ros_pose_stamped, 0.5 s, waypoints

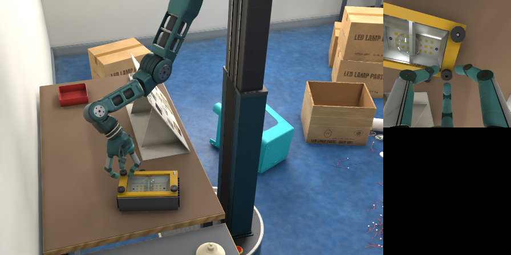R 404 262 100, 0 0 -100, 88 -48 0, 40, tips 0 -28 153, 24 14 152, -25 14 152. Base. Camera 447 1442 1117, -19 -79 -58, -97 24 0
pose: {position: {x: 0.4039, y: 0.2621, z: 0.0995}, orientation: {x: 0.860, y: 0.509, z: -0.002, w: 0.001}}
gripper: {position: 0.0398}
thumb: {thumb_x: 0.0000, thumb_y: -0.0278, thumb_z: 0.1526}
index: {index_x: 0.0243, index_y: 0.0141, index_z: 0.1522}
middle: {middle_x: -0.0248, middle_y: 0.0143, middle_z: 0.1524}
base: {forward: 0.0000, left: 0.0000, turn_left: 0.000}

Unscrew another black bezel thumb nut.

pose: {position: {x: 0.4038, y: 0.2617, z: 0.0967}, orientation: {x: 0.922, y: 0.387, z: 0.000, w: -0.001}}
gripper: {position: 0.0395}
thumb: {thumb_x: 0.0000, thumb_y: -0.0280, thumb_z: 0.1527}
index: {index_x: 0.0237, index_y: 0.0142, index_z: 0.1522}
middle: {middle_x: -0.0244, middle_y: 0.0143, middle_z: 0.1522}
base: {forward: 0.0003, left: 0.0000, turn_left: 0.000}
